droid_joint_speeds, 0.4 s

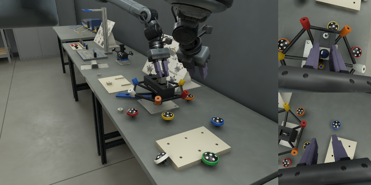R joints 79 56 -95 116 -46 -28 -70, 529 -186 266, 51 26 -82, 45 -89 0, 36. L joints 80 31 -106 86 -42 10 -122, 519 48 182, 1 -52 -86, -100 -3 1, 27. Torso joints 559. Base. Camera 53 -768 531, 35 83 -43, 92 -39 0

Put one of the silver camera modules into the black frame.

[0.00, 0.00, 0.00, 0.00, 0.00, 0.00, 0.00, 0.62, -0.02, -0.01, -0.01, -0.02, 0.01, 0.00, -0.01, 1.00, 0.000, 0.000, 0.000, 0.000]
